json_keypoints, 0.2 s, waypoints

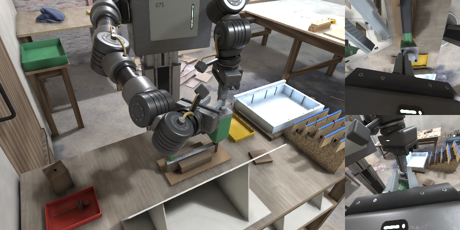R 609 -44 307, -61 78 -17, 79 62 0, 24. L 564 12 270, 0 0 -100, -99 15 0, 3. Base. Camera 1093 -322 687, -75 25 -61, 31 95 1
{"right": {"points": [682.3, -137.1, 328.0, 592.0, -57.6, 307.4, 626.8, -30.4, 307.5]}, "left": {"points": [563.3, 11.8, 390.3, 552.2, 13.5, 270.3, 575.4, 9.9, 270.3]}, "base": [0.0, 0.0, 0.000]}

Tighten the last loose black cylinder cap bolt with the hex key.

{"right": {"points": [682.4, -137.1, 328.0, 592.1, -57.6, 307.4, 626.8, -30.4, 307.5]}, "left": {"points": [561.9, 12.7, 389.1, 554.4, 18.8, 269.1, 569.8, 5.9, 269.1]}}
